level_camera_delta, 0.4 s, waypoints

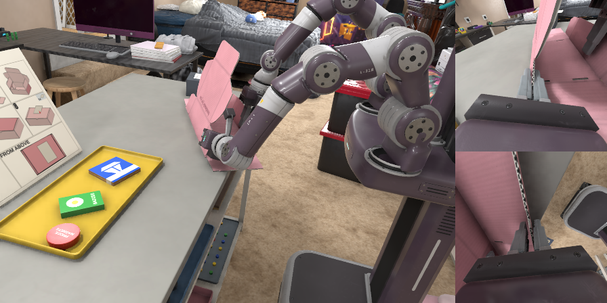R 104 448 1039, -25 97 -8, 93 26 26, 16. L -18 438 908, -35 23 91, 90 35 26, 6. Base. Camera 1283, 5 47 88, 100 -10 0

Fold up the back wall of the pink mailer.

R499500500500500500499 L501503501498500502494
